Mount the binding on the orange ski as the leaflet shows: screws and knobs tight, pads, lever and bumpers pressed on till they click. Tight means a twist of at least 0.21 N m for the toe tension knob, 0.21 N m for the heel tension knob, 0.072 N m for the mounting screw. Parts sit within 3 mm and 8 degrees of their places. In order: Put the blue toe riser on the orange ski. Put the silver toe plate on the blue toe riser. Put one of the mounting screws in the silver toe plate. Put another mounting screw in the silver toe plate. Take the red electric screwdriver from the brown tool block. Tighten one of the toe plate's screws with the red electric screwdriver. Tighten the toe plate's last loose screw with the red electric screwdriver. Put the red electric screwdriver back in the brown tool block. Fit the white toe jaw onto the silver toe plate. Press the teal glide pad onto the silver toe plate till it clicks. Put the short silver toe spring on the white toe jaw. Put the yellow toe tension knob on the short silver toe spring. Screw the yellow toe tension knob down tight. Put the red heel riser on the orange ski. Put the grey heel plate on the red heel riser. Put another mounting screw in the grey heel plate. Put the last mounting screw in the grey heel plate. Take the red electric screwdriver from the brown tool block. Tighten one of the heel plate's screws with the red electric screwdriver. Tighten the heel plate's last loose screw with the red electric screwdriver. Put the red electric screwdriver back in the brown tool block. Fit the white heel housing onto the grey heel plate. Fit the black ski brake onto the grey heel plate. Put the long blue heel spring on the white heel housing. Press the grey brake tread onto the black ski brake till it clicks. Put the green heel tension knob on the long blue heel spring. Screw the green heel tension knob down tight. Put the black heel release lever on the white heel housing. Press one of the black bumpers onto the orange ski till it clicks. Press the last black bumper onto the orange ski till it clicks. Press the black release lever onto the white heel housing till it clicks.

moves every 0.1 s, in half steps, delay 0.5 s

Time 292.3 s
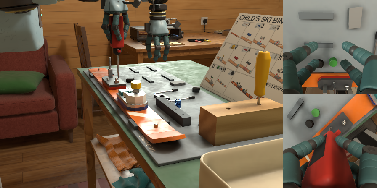C518 R480532517501600503460503409015t520485628i519516628m481517629r481481630e496484448 L516552535500600500534500406039t519528631i519472631m481472631r481528631e446495575

hold
R503522505
hold
hold
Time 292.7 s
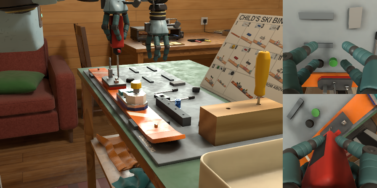C518 R480532517501600503460503409015t520485628i519516628m481517629r481481630e496484448 L516552535500600500534500406039t519528631i519472631m481472631r481528631e446495575

hold
hold
R500522506
hold
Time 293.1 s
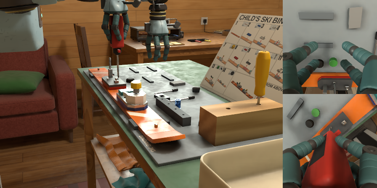C518 R480532517501600503460503409015t520485628i519516628m481517629r481481630e496484448 L516552535500600500534500406039t519528631i519472631m481472631r481528631e446495575

hold
hold
hold
hold
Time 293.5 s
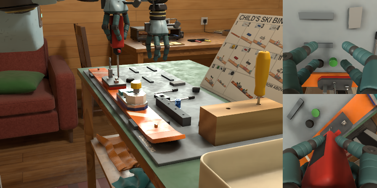C518 R480532517501600503460503409015t520485628i519516628m481517629r481481630e496484448 L516552535500600500534500406039t519528631i519472631m481472631r481528631e446495575

hold
hold
hold
hold
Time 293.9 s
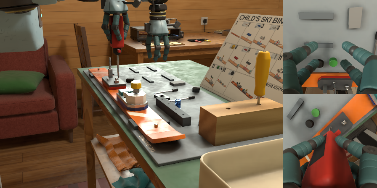C518 R480532517501600503460503409015t520485628i519516628m481517629r481481630e496484448 L516552535500600500534500406039t519528631i519472631m481472631r481528631e446495575

hold
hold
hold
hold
